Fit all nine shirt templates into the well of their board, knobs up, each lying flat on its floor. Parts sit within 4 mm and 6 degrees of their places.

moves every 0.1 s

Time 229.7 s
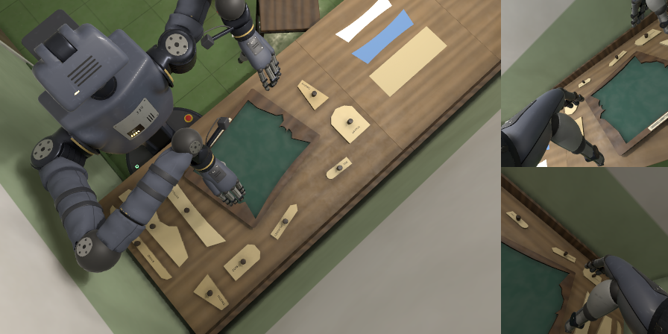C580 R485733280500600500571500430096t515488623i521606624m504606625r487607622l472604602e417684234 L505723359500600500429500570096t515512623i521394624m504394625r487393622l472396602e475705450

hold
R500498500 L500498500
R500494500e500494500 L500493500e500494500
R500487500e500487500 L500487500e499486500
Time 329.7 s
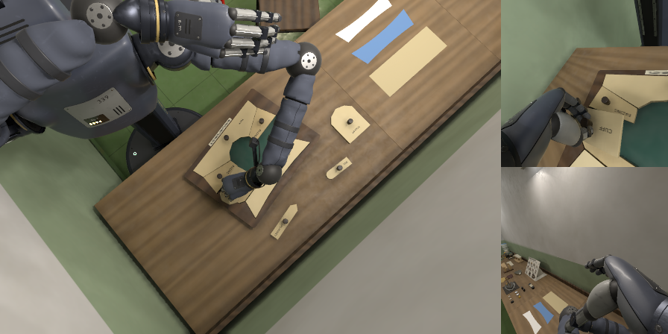C580 R498619335555564553582470451096t515488623i521606624m504606625r487607622l472604602e386607275 L488772281500600499597500524010t514467625i520442625m504442625r487446621l472444609e536693352

Lt502483494i500510496m501506497
L499500500500501500500
L499501503500507500500
L499503506500512500500
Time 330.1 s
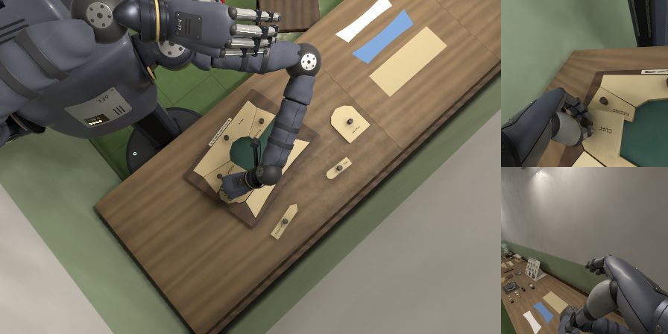C580 R498619335555564553582470451096t515488623i521606624m504606625r487607622l472604602e386607275 L488772282500600499598500518010t514467624i521441625m504441625r487446621l472444609e536693352

L499509505500513500500
L498515502500511500500
L499519500501506500500
L500518500
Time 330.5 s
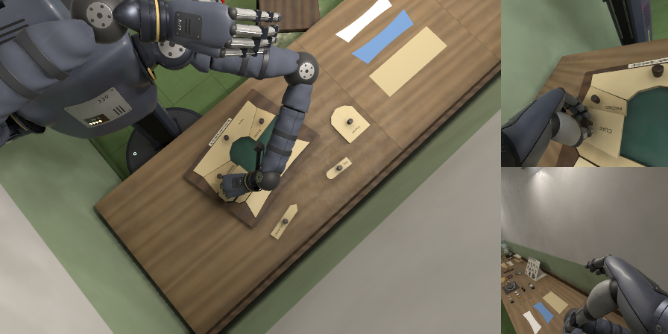C580 R498619335555564553582470451096t515488623i521606624m504606625r487607622l472604602e386607275 L488779283499600500600501505010t514467624i521441625m504441625r487446621l472444609e535696348

L500511500
L500503500
hold
hold
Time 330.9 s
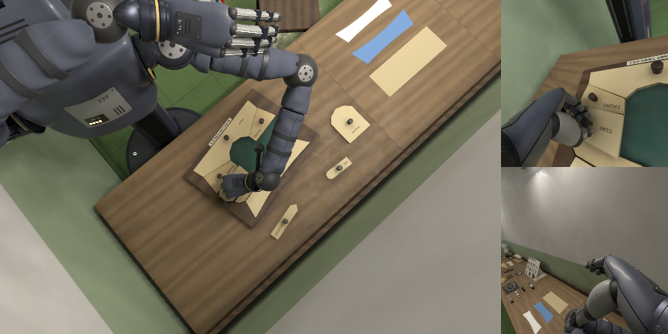C580 R498619335555564553582470451096t515488623i521606624m504606625r487607622l472604602e386607275 L488781283500600500600500505010t514467624i521441625m504441625r487446621l472444609e534698347

L500500500499499500500
hold
L501500500500498499500
L501500501500497499500t503484494i499511496
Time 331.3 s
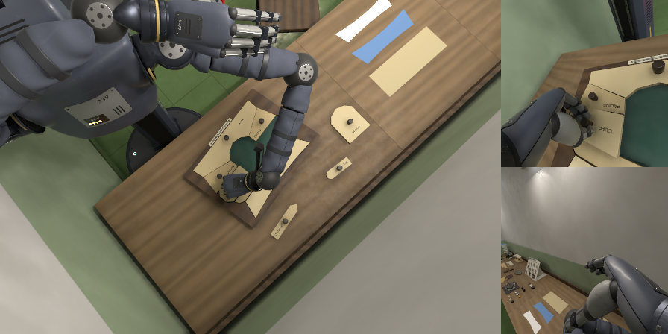C580 R498619335555564553582470451096t515488623i521606624m504606625r487607622l472604602e386607275 L489781283500600500600500507010t514467624i521441625m504441625r487446621l472444609e534698348

L501501501499497500500
hold
L500500500500499500500
hold
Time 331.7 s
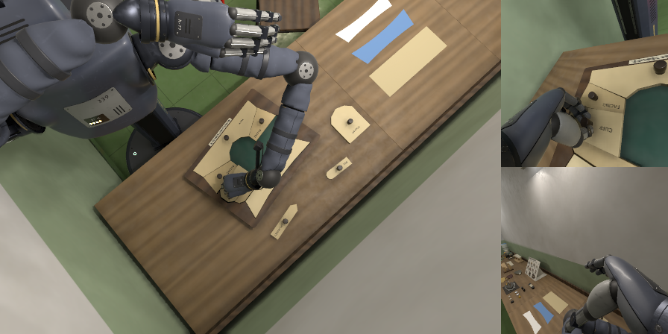C580 R498619335555564553582470451096t515488623i521606624m504606625r487607622l472604602e386607275 L489781283500600499600500510010t515467624i521441625m504441625r487446621l472444609e535697349

hold
L500500499500501500500
L500500499500502500500
L500501500
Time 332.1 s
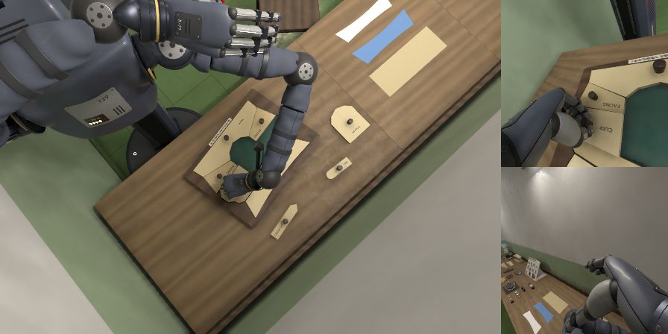C580 R498619335555564553582470451096t515488623i521606624m504606625r487607622l472604602e386607275 L489781283500600499600500508010t515467624i521441625m504441625r487446621l472444609e535698348

L500502500
L500503500e500498498
L499503500
L499504499
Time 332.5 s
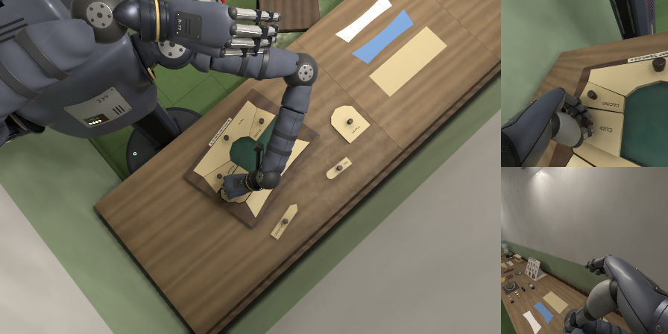C580 R498619335555564553582470451096t515488623i521606624m504606625r487607622l472604602e386607275 L489783283500600499600500508010t515466624i521441625m504441625r487446621l472444609e534697348

L500505500
L500504500
L500504499
hold
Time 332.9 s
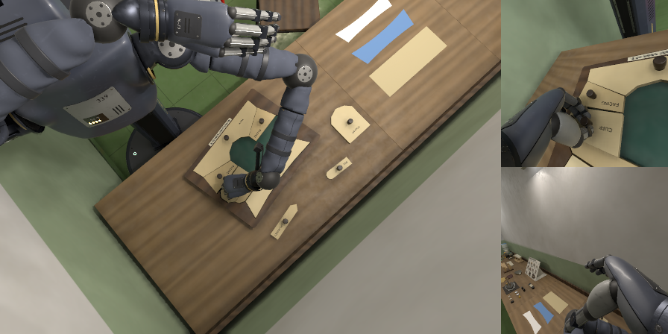C580 R498619335555564553582469451096t515488623i521606624m504606625r487607622l472604602e386607275 L489784283500600499600500508010t516467624i521441625m504442625r487446621l472444609e534698347

hold
hold
L500501500500500500500
L500500501500501500500
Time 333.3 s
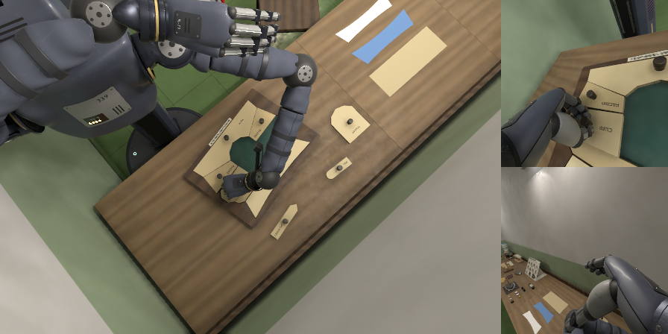C580 R498619335555564553582470451096t515488623i521606624m504606625r487607622l472604602e386607275 L488783283500600499600500508010t516467624i521441625m504442625r487446621l472444609e534698347

L500500501500502500500
L500500502500502500500
L500501502
L500502501
